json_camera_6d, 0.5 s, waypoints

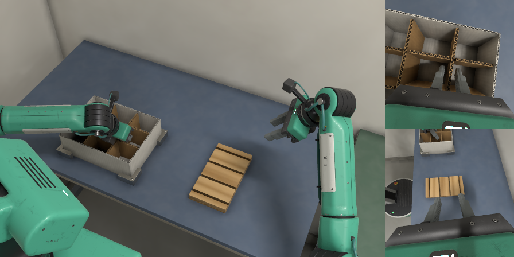R 211 2 1178, -53 28 80, 38 -77 52, 40. L -221 23 1442, 21 25 94, 90 32 -29, 24. Base. Camera 2013, 0 -66 -75
{"right": {"position": [0.211, 0.002, 1.178], "rotation": [-0.758, -0.578, -0.302, 0.375, -0.766, 0.522], "gripper": 0.040}, "left": {"position": [-0.221, 0.023, 1.442], "rotation": [0.376, -0.914, 0.154, 0.901, 0.323, -0.289], "gripper": 0.024}, "base": [0.000, 0.000, 0.000]}

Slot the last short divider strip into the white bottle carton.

{"right": {"position": [0.211, 0.002, 1.178], "rotation": [-0.758, -0.578, -0.302, 0.375, -0.765, 0.523], "gripper": 0.040}, "left": {"position": [-0.224, -0.023, 1.385], "rotation": [0.377, -0.915, 0.147, 0.901, 0.325, -0.286], "gripper": 0.060}, "base": [0.000, 0.000, 0.000]}
